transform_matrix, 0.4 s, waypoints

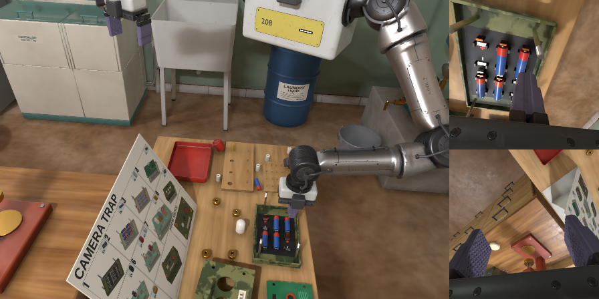R 410 -299 472, 0 0 -100, 0 100 0, 94. L 361 210 78, 0 0 -100, -47 88 0, 0. Base. Camera 1013 372 803, -67 -40 -63, -55 84 4
right matrix: -1.000 -0.001 0.001 0.410 -0.001 1.000 0.000 -0.299 -0.001 0.000 -1.000 0.472; gripper: 0.094
left matrix: -0.882 -0.471 0.003 0.361 -0.471 0.882 -0.003 0.210 -0.002 -0.004 -1.000 0.078; gripper: 0.000
base: 0.000 0.000 0.000

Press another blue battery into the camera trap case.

right matrix: -1.000 -0.001 0.000 0.409 -0.001 1.000 -0.001 -0.300 0.000 -0.001 -1.000 0.472
left matrix: -0.536 -0.844 0.001 0.316 -0.844 0.536 0.004 0.187 -0.004 0.001 -1.000 0.120; gripper: 0.026
